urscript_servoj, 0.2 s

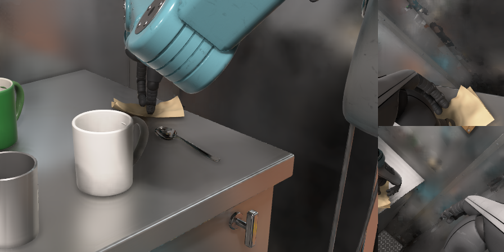R joints 20 -5 -27 130 -14 -115 18, 398 -97 216, 0 0 -100, 100 0 0, 96, tips 15 -12 123, 21 106 124, 4 106 125. L joints 38 19 -49 74 37 -50 2, 534 93 16, 2 -1 -100, -82 58 -3, 19, tips 15 -29 125, 21 -64 126, 4 -63 125. Torso joints 465. Camera -209 740 400, 65 -65 -40, -70 -71 2
servoj([0.3486, -0.0872, -0.4672, 2.2761, -0.2450, -2.0004, 0.3192]) # right
rq_move(0) # right
set_thumb([0.015, -0.012, 0.123]) # right
set_index([0.021, 0.106, 0.124]) # right
set_middle([0.004, 0.106, 0.125]) # right
servoj([0.6620, 0.3344, -0.8542, 1.2912, 0.6437, -0.8658, 0.0305]) # left
rq_move(204) # left
set_thumb([0.015, -0.029, 0.125]) # left
set_index([0.021, -0.064, 0.126]) # left
set_middle([0.004, -0.063, 0.125]) # left
set_torso([0.465])

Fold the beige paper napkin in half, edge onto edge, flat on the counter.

servoj([0.7036, 0.3438, -0.8967, 1.2422, 0.8306, -0.8400, -0.2005]) # left
rq_move(202) # left
set_thumb([0.015, -0.029, 0.124]) # left
